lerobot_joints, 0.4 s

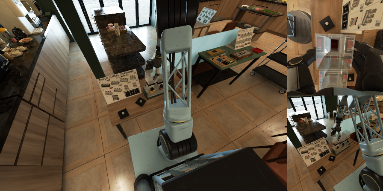R joints 1 30 -20 103 28 58 -42, 678 -109 311, -2 25 -97, 99 12 1, 90, tips 0 -59 176, 30 54 178, 0 54 178, -30 54 178. Torso joints 555. Base. Camera 11 182 937, 57 -18 -80, -30 -96 0
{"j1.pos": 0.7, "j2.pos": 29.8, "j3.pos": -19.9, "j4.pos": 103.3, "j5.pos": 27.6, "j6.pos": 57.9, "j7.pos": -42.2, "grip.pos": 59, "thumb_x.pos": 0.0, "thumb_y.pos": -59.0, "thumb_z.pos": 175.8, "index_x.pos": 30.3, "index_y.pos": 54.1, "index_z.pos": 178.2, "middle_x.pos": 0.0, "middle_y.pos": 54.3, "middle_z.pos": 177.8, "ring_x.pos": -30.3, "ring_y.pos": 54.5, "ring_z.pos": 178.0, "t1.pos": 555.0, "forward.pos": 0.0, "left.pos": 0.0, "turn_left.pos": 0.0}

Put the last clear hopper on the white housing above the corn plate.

{"j1.pos": 0.9, "j2.pos": 30.4, "j3.pos": -19.6, "j4.pos": 103.8, "j5.pos": 28.0, "j6.pos": 56.8, "j7.pos": -42.7, "grip.pos": 49, "thumb_x.pos": 0.0, "thumb_y.pos": -31.8, "thumb_z.pos": 172.9, "index_x.pos": 30.3, "index_y.pos": 39.2, "index_z.pos": 177.2, "middle_x.pos": 0.0, "middle_y.pos": 39.4, "middle_z.pos": 176.9, "ring_x.pos": -30.3, "ring_y.pos": 38.5, "ring_z.pos": 177.0, "t1.pos": 555.1, "forward.pos": 0.0, "left.pos": 0.0, "turn_left.pos": 0.0}
